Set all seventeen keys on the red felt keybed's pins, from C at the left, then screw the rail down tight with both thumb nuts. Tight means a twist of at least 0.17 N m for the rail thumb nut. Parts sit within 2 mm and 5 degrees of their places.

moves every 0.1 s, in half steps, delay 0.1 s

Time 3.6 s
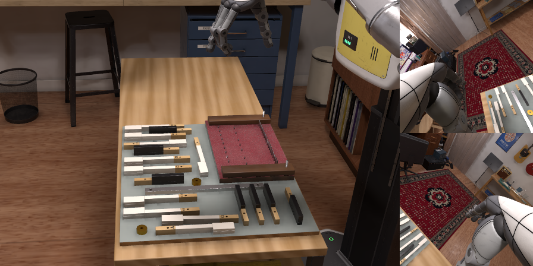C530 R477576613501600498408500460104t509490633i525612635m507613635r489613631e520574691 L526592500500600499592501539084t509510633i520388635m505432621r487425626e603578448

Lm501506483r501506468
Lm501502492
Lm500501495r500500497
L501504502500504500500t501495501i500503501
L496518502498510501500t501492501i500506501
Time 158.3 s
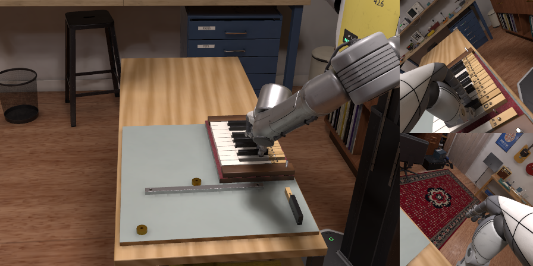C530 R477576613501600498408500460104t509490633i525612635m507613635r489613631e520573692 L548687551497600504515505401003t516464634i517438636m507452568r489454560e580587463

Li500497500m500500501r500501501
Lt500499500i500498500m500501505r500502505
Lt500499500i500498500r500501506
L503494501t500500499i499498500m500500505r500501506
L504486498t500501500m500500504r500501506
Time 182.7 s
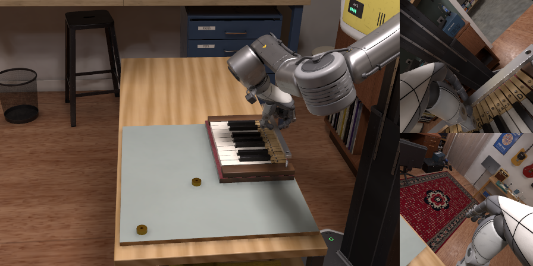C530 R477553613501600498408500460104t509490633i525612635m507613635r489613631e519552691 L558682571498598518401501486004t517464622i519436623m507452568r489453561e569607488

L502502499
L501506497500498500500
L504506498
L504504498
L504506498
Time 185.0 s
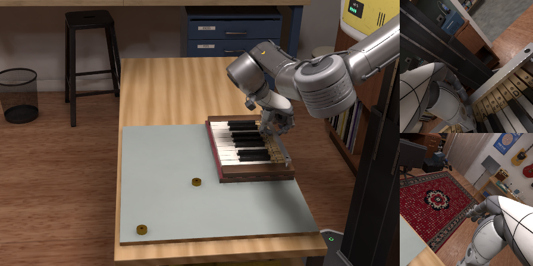C530 R477553613501600498408500460104t509490633i525612635m507613635r489613631e519552691 L558687571498598518401501485004t517464622i519436623m507452568r489453561e569609488

hold
L502500499
L503504501
L502506499
L502506499
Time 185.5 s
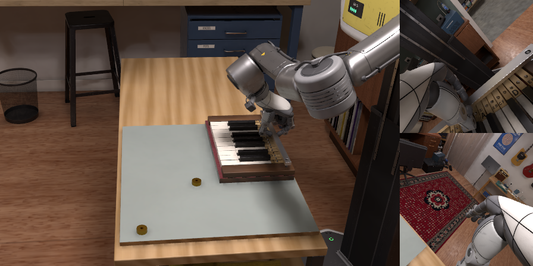C530 R477553613501600498408500460104t509490633i525612635m507613635r489613631e519552691 L558688571498598518401501485004t517464622i519436623m507452568r489453561e569609489

L504506498
L504506498
hold
L502500499
hold
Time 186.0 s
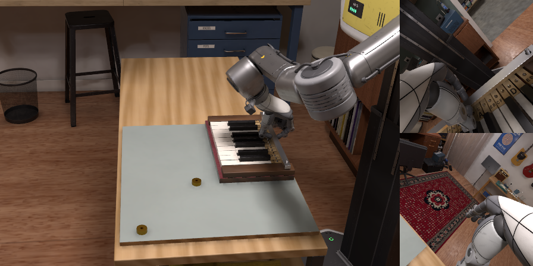C530 R477553613501600498408500460104t509490633i525612635m507613635r489613631e519552691 L558690571498598518401501485004t517464622i519436623m507452568r489453561e570610489

hold
Lt501496499i501504499
Lt500499500i500501500
Lt500501500i500499500
hold
hold
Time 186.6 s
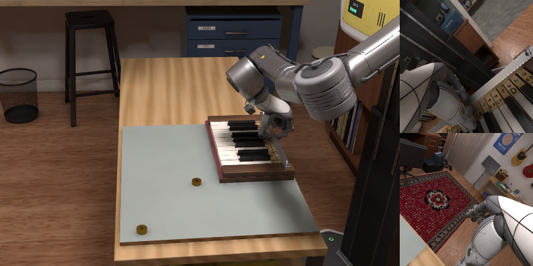C530 R477553613501600498408500460104t509490633i525612635m507613635r489613631e519552691 L558690571498598518401501485005t517465622i518435624m507452568r489453561e570610489

Lt500501500i500499500
Lt500503500i500497500
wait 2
Lt500502500
Lt500502500
L502492499t499503500i499499500
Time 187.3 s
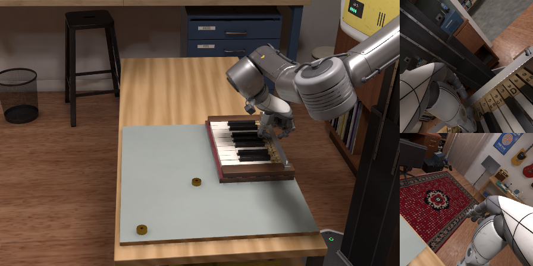C530 R477553613501600498408500460104t509490633i525612635m507613635r489613631e519552691 L558690571498598518401501485009t517467622i519432624m507452568r489453561e570610489

L502484499
L504466498t499505500i499495499m500501505r500502504
L497450493500494500500i499494499m500502508r500503507
L472450473500476500500i499495500m500502508r500503507
L449460453500458500500m499500507r500501506
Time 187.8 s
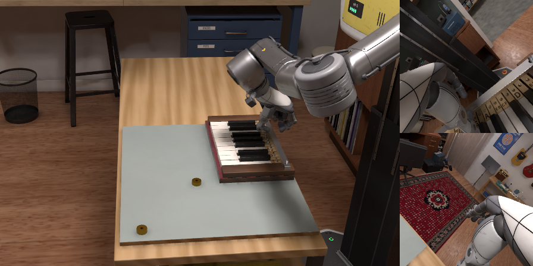C530 R477553613501600498408500460104t509490633i525612635m507613635r489613631e519552691 L557683570498598518401501483016t516472622i518427623m507453573r489455564e569607487

L434476438499446498500r500500504e527476448
L428490436499442498500e527482454
L426498435497440499500
L428500436496442497500m500500501r500500501
L427498439496442497500
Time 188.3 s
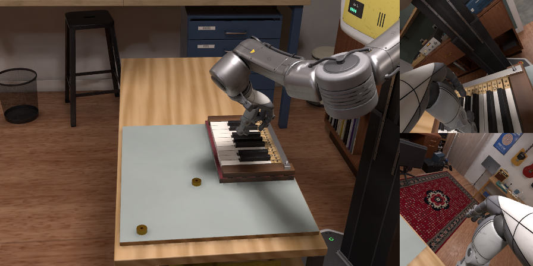C530 R477553613501600498408500460104t509490633i525612635m507613635r489613631e520552691 L539677554491599513421501439018t516474622i517425624m506453579r489456571e576601474

L426500440494440496500
L425500438495440494500e506490489
L425498438497442493500
L424500436497442493500
L429504438496444491500
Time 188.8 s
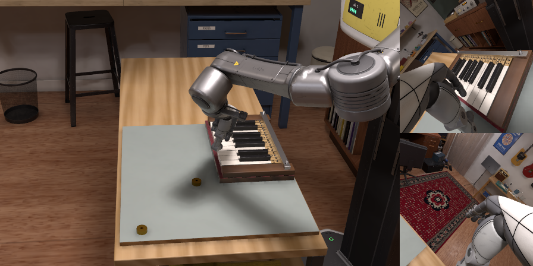C530 R477553613501600498408500460104t509490633i525612635m507613635r489613631e520552691 L519677537493600504466502406018t516474622i517425624m506453580r489456571e580599469

L440518446497452493500
L453532460499462494500e488514521
L477538480499480498500
L495532494498494501500
L503520501
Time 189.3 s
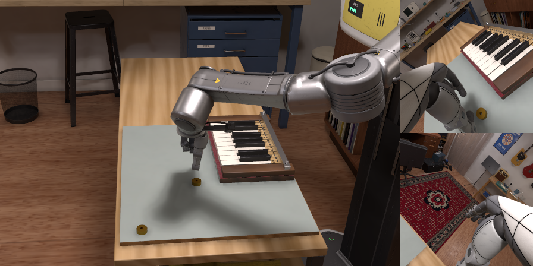C530 R477553613501600498408500460104t509490633i525612635m507613635r489613631e520551691 L505683524500600501504501400018t516474622i517425624m506453580r489456571e579601472

hold
hold
L504498500
hold
hold
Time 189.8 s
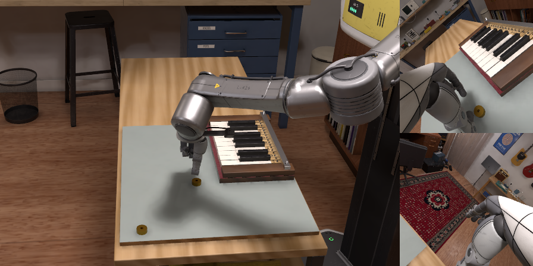C530 R477553613501600498408500460104t509490633i525612635m507613635r489613631e520551691 L505686524500600501504501400018t516474622i517425624m506453580r489456571e578603473

L504518498
L505536497501502502500
L506544499
L504542500
L504534498
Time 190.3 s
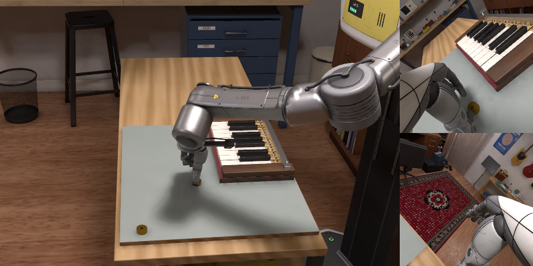C530 R477553613501600498408500460104t509490633i525612635m507613635r489613631e520551691 L505694524499600501503501400018t516474622i517425624m506453580r489456571e579607475

L504522498t500499500i500502500
L504510498t501495500i501505500
L504502498i501505500
Lt501496500i501505500
Lt500496500i500505500
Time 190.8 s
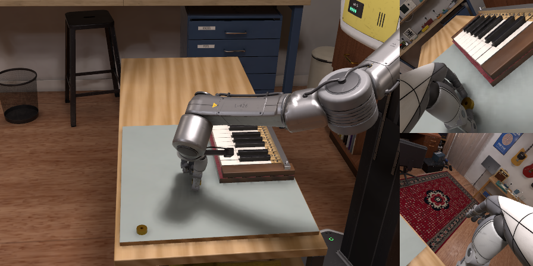C530 R477553613501600498408500460104t509490633i525612635m507613635r489613631e520551691 L505699524499600501503501400012t516470622i518429624m506453580r489456571e579611477

Lt500496500i500505500
Lt500499500i500501499
Lt500497499i501504498m500500499r500500499
L504498498t500495498i501506497m500500496r500500497
Lt500495499
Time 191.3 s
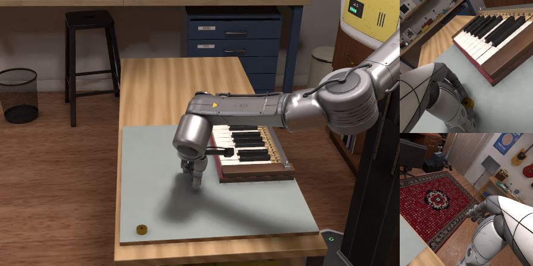C530 R477553613501600498408500460104t509490633i525612635m507613635r489613631e520551691 L506699524499600501503501400010t517468622i518431624m506453579r489456571e579611477

L502496499t500494499m500500496r500500497
L503490501t500494499m500500497r500500497
L504482500t500494498i501506498m500500497r500500497
L504464498t500494498m500500497r500500497e495476489
L504444500500498500500t500494498m500500497r500499497
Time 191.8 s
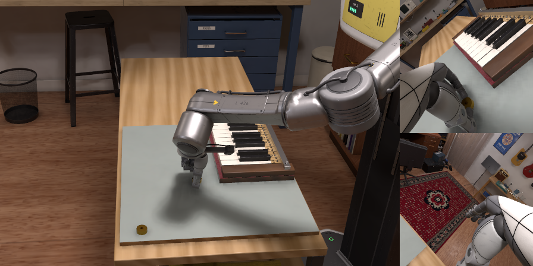C530 R477553613501600498408500460104t509490633i525612635m507613635r489613631e520551691 L506696524499600501503501400009t517467622i518432623m507453573r489456566e579610476

L510420502500494500500
L523410502500486500500t500495498m500500497r500499497
L551436505500466500500
L580472511500448500500e566462429
L594492513502440499500t500494499m500499498r500499498e576480436
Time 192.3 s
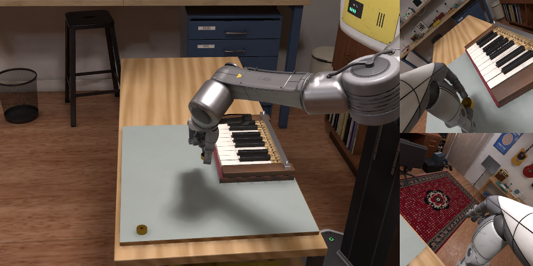C530 R477553613501600498408500460104t509490633i525612635m507613635r489613631e520552691 L513678525499600499522500403009t517468622i518432623m507453569r489455562e585598464

L598498516502438499500e589522450
L598502521503440501500e605568464
L597502523503440501500
L596502522503438501500
L594502518501436502500
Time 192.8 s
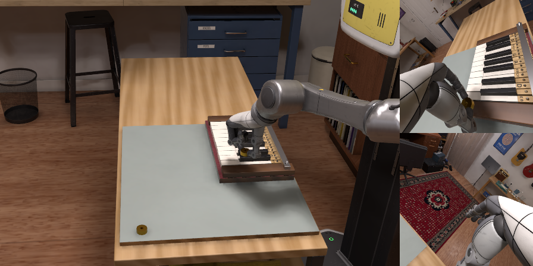C530 R477553613501600498408500460104t509490633i525612635m507613635r489613631e520552691 L539678531499600500571500430009t517467622i518432623m507452568r489454560e611606451

L593502516500438500500
L592504517500440500500
L581508513498446501500
L567514511498454501500
L538526506497474499500
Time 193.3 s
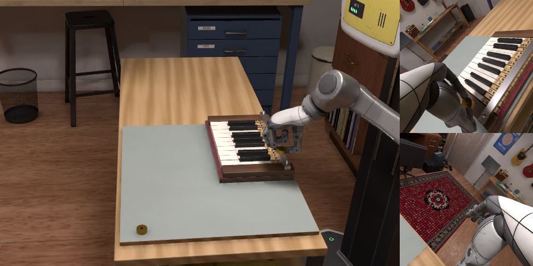C530 R477553613501600498408500460104t509490633i525612635m507613635r489613631e519552691 L563678536499600501597502477009t517467622i518432623m507452568r489454560e638632458

L514532502
L504522500497498499500
hold
hold
hold
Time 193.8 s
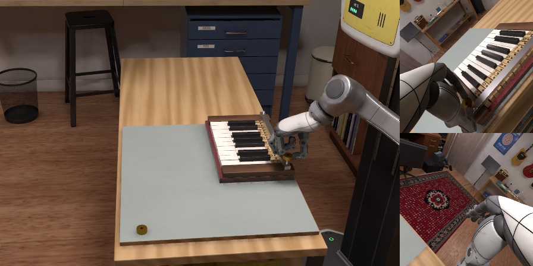C530 R477553613501600498408500460104t509490633i525612635m507613635r489613631e519552691 L566683537499600499599501485009t517467622i518432623m507452568r489454560e645638463

L502504499502500499500
L499508498
L501506497t500494498i500505499m500499500r499499500
L502506499
L503506501
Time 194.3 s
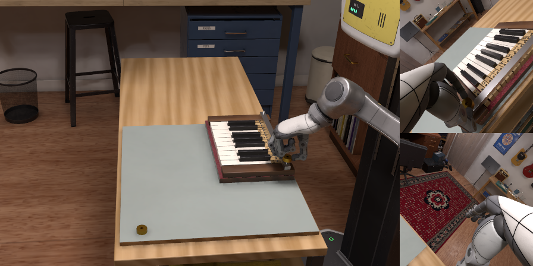C530 R477553613501600498408500460104t509490633i525612635m507613635r489613631e519552691 L566685536500600500599500485009t517467622i518432624m507452568r489454560e645639463

L503506501
L503508501e496496497
L503508501e496496497
Le497498499
hold
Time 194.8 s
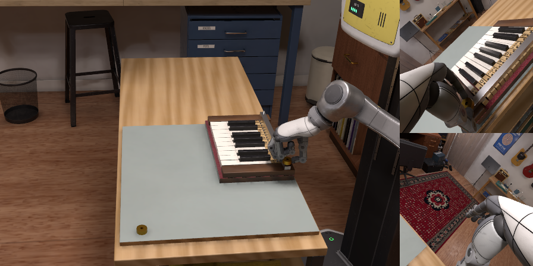C530 R477553613501600498408500460104t509490633i525612635m507613635r489613631e519552691 L566687537500600500599500485009t517467622i518432624m507451568r488453560e645638464

hold
L502500499500546500500t500493498i501506497
L503500501500594500500t500488496i502511495m500500501r501500501
L502500499503610501500t500487496i502512494
L502500499504608500500t500486496i502512495
L502498499504602498500t500487496
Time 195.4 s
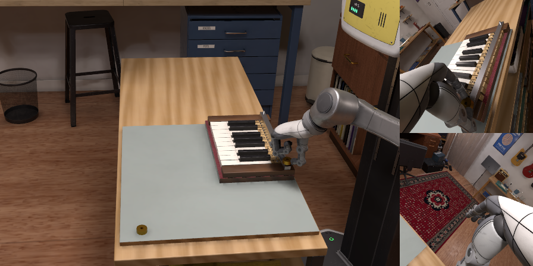C530 R477553613501600498408500460104t509490633i525612635m507613635r489613631e519552691 L566687536499600500576500435009t517467621i518433623m507451568r489453561e635620451

L502498499504596498500t500487496m500500499r500500499e351354492
L502498499502586499500t500487496
L502498499500578500500t500487496e345366546
L500500496499574498500t500487496e380416551
L500500496497582499500t500487496e423480547
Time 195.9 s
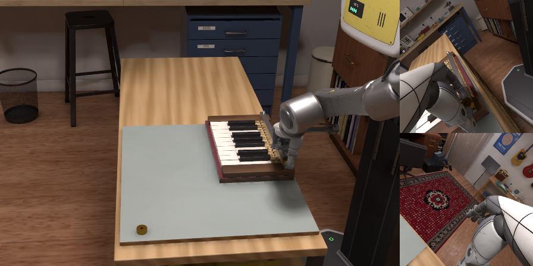C530 R477553613501600498408500460104t509490633i525612635m507613635r489613631e520552691 L564687535499600502500502400009t517467621i518433623m507451568r489453560e598584451

L502498499499598498500t500489497
L502498499501610497500t500489497
L504498498501612497500t500489496i503514494e421514572
L504500498499610498500t500489496
L504500498498610501500t500489496e429504579
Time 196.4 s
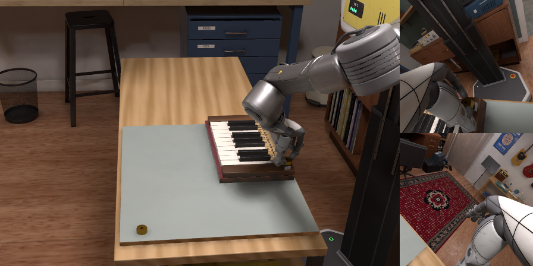C530 R477553613501600498408500460104t509490633i525612635m507613635r489613631e519552691 L563687535500600503421502438008t517465621i518431624m507451568r489453560e579583465

L504500498498610501500t500489496
L503500496498610501500t500489496e440494581
L503498496498610501500t500489496
L501500497498610501500t500488496e453484575
L501500497499608503500t500488496
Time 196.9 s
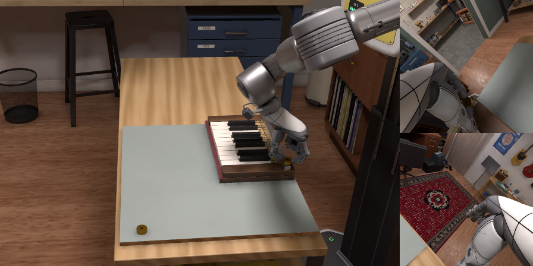C530 R477553614501600498408500460104t509490633i525612635m507613635r489613631e519551691 L563687537502600502407501537008t517466621i519432623m507451568r489453560e563582485

L501498497499608503500t500488497
L500498496499610503500t500488497
L501500497501610502500t500487496
L502500499500580500500t500487496i501512495
L500500500500534500500t500487495
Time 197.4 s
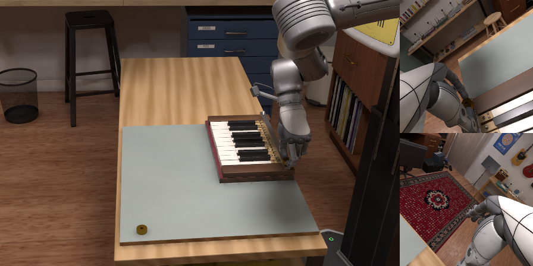C530 R477553613501600498408500460104t509490633i525612635m507613635r489613631e519552691 L564687538502600501485500599009t517467622i519433623m507451568r489453560e555578499

Lt500487495
Lt500487496
Lt500487496
L502498499499498503500t500494498i501506498
L502494499t500501500i500501500
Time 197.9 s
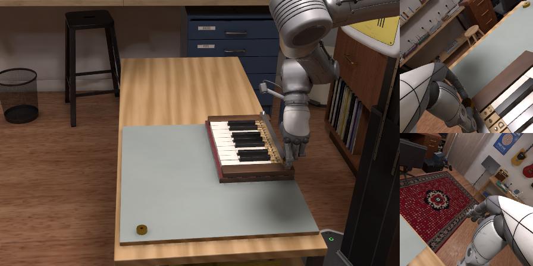C530 R477553613501600498408500460104t509490633i525612635m507613635r489613631e519552691 L564687538502600500501500600009t517467622i518433623m507451568r489453560e554577501

L503494501498470501500i500499500
L503496501498426501500t500501500
L504498500500398500500t500501500i500499499
L504500500502388499500t500502500i500498500
L504500500502388499500t499505500i499494500m500500501r500501501
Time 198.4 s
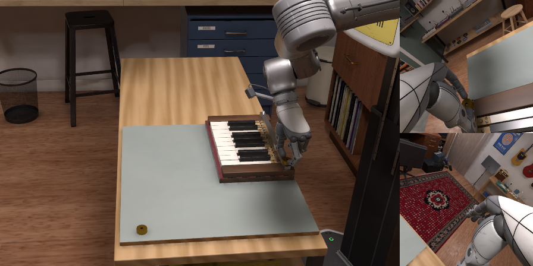C530 R477553614501600498408500460104t509490633i525612635m507613635r489613631e519552691 L563686538500600499448501586011t517469622i518431623m507451568r489453560e556578497

L504498500502388499500t499505500i499492500m500501506r500502505
L504498500502386499500i499494500r500501506e539512433
L504500500502386499500i500498500m500500506r500501506
L502500499502388499500m500500506r500501506
L502498499502388499500t500501500i500501500m500500506r500501505e563510422
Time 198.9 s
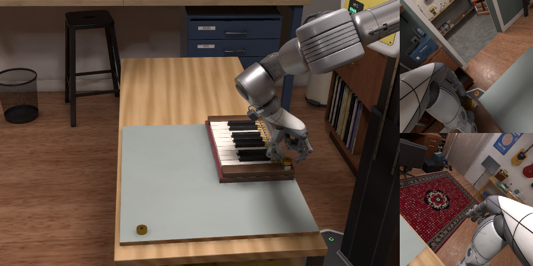C530 R477553613501600498408500460104t509490633i525612635m507613635r489613631e519552691 L562686536500600500400500499020t516474622i517423624m507452574r489455567e566582480

L504498498502388499500m500501505r500501504
L504498500503388501500e572500427
L504498500503388501500
L502500499503386501500e576490436
L501500497503392501500t500497500i500503500
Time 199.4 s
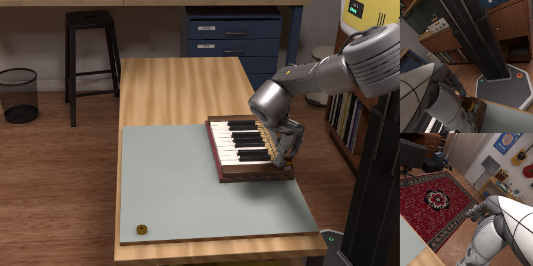C530 R477553613501600498408500460104t509490633i525612635m507613635r489613631e520552691 L564686535500600499450499413020t516474622i517424624m507453580r489457571e584582461

L505496502505402502500i500504499m500500499r500500499e603540441
L507496506505408502500t500499500i500501500m500499500r499500500e640598441
L508498503504404503500t500497500i500503500r499500500e660632461
L505498497504404503500t501496500i501504500m500500501r500500501
L503500496504434503500
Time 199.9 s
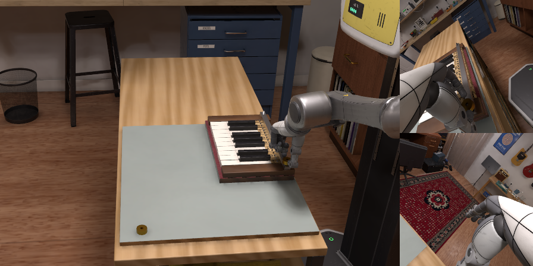C530 R477553613501600498408500460104t509490633i525612635m507613635r489613631e520552691 L565686535501600499537499407015t516471622i518427624m507453580r489457571e613598447

L502502499502472504500t501496500i501505500
Lt501496500i499500500
L500502500501504502500t500496500i499499500
L503502501500538500500t500497499i500504498m500500499r500500499
L503502501500574500500t501492498i502510497m500500497r500500497
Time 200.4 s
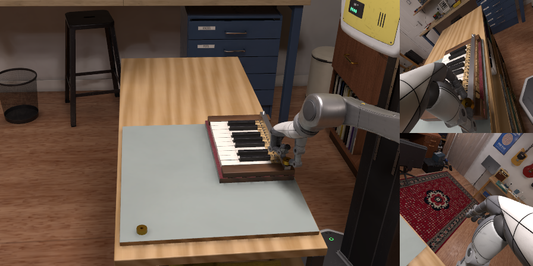C530 R477553613501600498408500460104t509490633i525612635m507613635r489613631e519552691 L566687535499600500551500414010t517467622i518429624m507453580r489457572e626610447

L500498500502588499500t501487496i503514495m500500496e343358518
L497498499501584497500t501487496i502511496m500500496r500500497
L495498498497582499500t501487496i501512495m500500497r500500497e377416553
L497498499497592499500t501487496m500500497r500500497e417480550
L498496501499604498500t501488497i502514495m500500497r500500497
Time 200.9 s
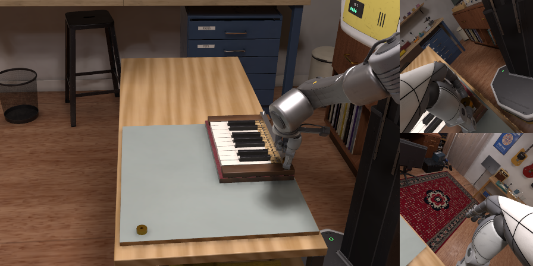C530 R477553613501600498408500460104t509490633i525612635m507613635r489613631e519552691 L565687534498600500474500403007t517465621i518431623m507453575r489456567e593582453

L499496503501610497500t501488496m500500497r500500497
L500498504501610497500t501488496m500500497r500499497e418510576
L500498504499610498500t501488496i502514494m500500497r500499497
L502498504497612499500t501488496m500500497r500499497
L503498505497612499500t501488496m500499498r500499498e430496588
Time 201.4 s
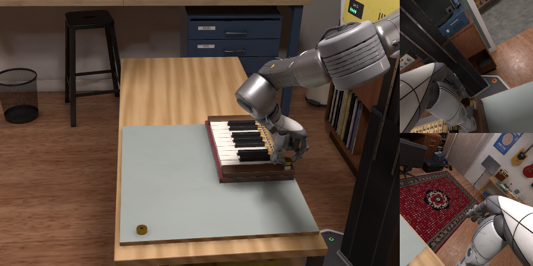C530 R477553613501600498408500460104t509490633i525612635m507613635r489613631e519552691 L563687535500600502404501472007t517465622i518432624m507453570r489456563e575584470

L504498505497610499500t501488496m500499498
L504498505498610501500t501488496m500499499r500498499e449490579
L505498502498610501500t501488496m500499499
L505498502500610500500t501488496
L505498502499610498500t501487496e469482561
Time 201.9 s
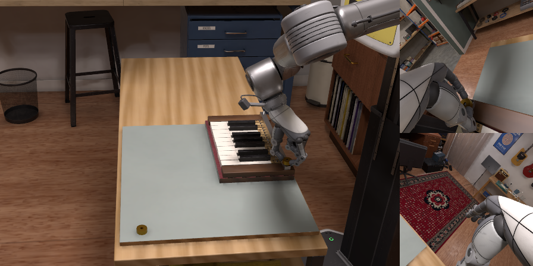C530 R477553614501600498408500460104t509490633i525612635m507613635r489613631e520552691 L562687537501600500427500568008t517466622i518432624m507452568r489453560e560582490

L507498501498610501500t501487496
L506498499498604501500t501487496
L506498499499568498500t500487496
L508498498499528498500t500487496
Lt500487496
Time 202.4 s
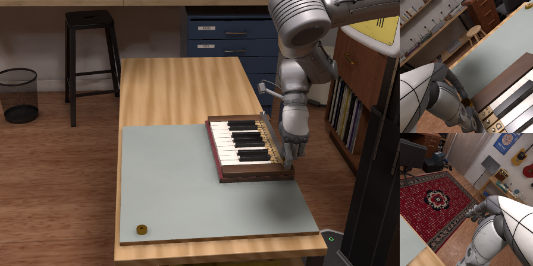C530 R477553614501600498408500460104t509490633i525612635m507613635r489613631e519552691 L563687539501600499500501600008t517466622i518432624m507451568r489453560e554577502

L507498497500500500500t500487496
Lt500487496
Lt500490496i502510495
Lt500496499i501504499
L507496497500494500500t500501500i500499500
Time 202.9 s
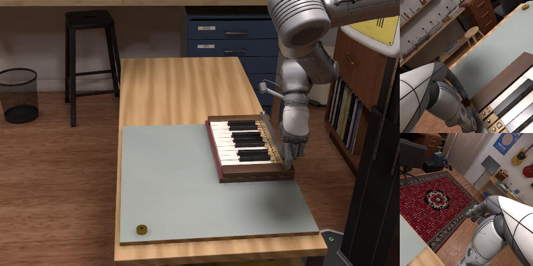C530 R477553614501600498408500460104t509490633i525612635m507613635r489613631e519552691 L563687539501600499501501600008t517466622i518432624m507451568r489453560e554577502

L505496497500458500500
L505498497500416500500t500501500
L504498498500394500500i500499500
L502498499500390500500t500502500i500497500
L503498501501390497500t499506500i499493500m500501503r500501503
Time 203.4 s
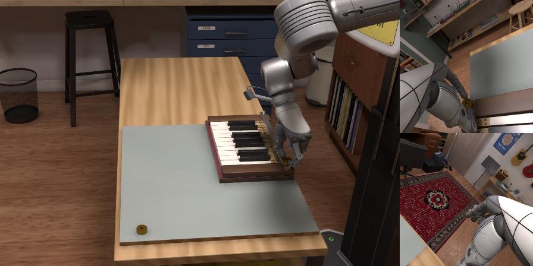C530 R477553613501600498408500460104t509490633i525612635m507613635r489613631e519552691 L563686538500600500442500582011t517468622i518430624m507451568r489453560e557579496

L504500500502390499500t499506500m500502507r500502506
L504500498500390500500m500502508r500503507
L504498498502390499500m500501508r500502507e549510429
L504498498502390499500m500500505r500501505
L502498499502390499500m500499504e562506425
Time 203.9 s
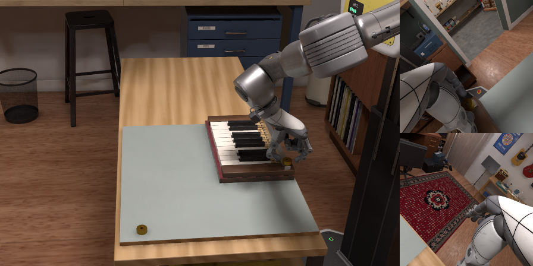C530 R477553613501600498408500460104t509490633i525612635m507613635r489613631e519552691 L563686536500600500400500492019t516474622i517424624m507454577r489456569e567583479

L502500499503390501500
L502498499503390501500r500500501e575496425
L505498497503390501500
L503500496501392502500t500499500i500502500
L504500498501398502500i500502499e580508445
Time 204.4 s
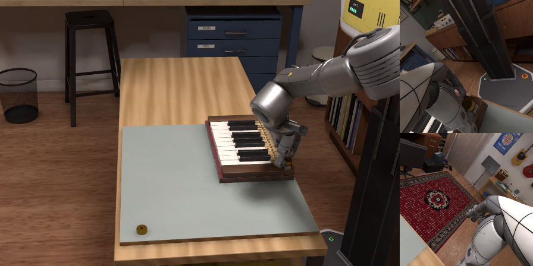C530 R477553613501600498408500460104t509490633i525612635m507613635r489613631e520552691 L564687535500600499456500410020t516474622i517424624m507453580r489456571e585583459

L505498502504406503500t500494499i501506498m500500499r500500499e611556444
L509498505504408503500t500498500i500503500m500501500r500501500
L508498503502404504500t501495500i501504501m500500501r500500501
L504498500503412505500t500496500i500503501m500500501r500500501
L504502498503450505500t501496500i501505500
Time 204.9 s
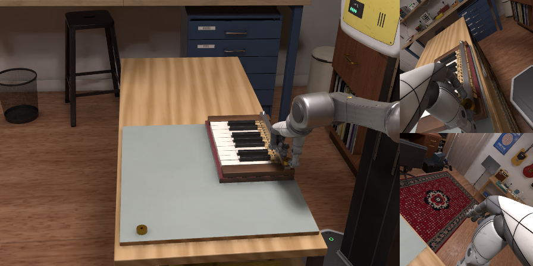C530 R477553613501600498408500460104t509490633i525612635m507613635r489613631e520552691 L566686535501600500543499410013t516470622i518429624m507453580r489457572e616601447

L502504499500484504500t501496500i501505500
Lt500498500i500503499r500500499
L501502502501516502500t500494498i501507496m500500497r500500497
L503502501501554502500t501488496i502512494
L503500501500584500500t501487496m500500496r500500497e360376503
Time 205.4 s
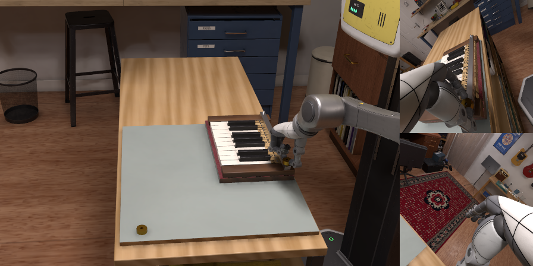C530 R477553613501600498408500460104t509490633i525612635m507613635r489613631e519552691 L566687536499600500547501412008t517467622i518432623m507453579r489457570e625609447

L500498500500590500500t501487497m500500497r500500497
L500498500499586498500t501488497m500500497r500500497
L499498498497590499500t501488497m500500497r500500497e377428562
L502498499499600498500t501489497i502512496m500500497r500500497
L503496501501608497500t500490497m500500497r500499497
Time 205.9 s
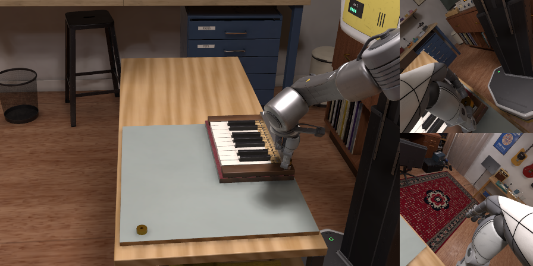C530 R477553614501600498408500460104t509490633i525612635m507613635r489613631e519552691 L564687535498600500466500406007t517465621i519431623m507453574r489457565e591581455

L503498501501612497500t500489497i501513495m500500497r500499497e421516572
L503500501499612498500t501489496m500500497
L503500501497612499500t501489496m500500497r500499498e422502585
L503500501497612499500t501489497m500499498
L503500501497612499500t501489497m500499498r500499499e435492588
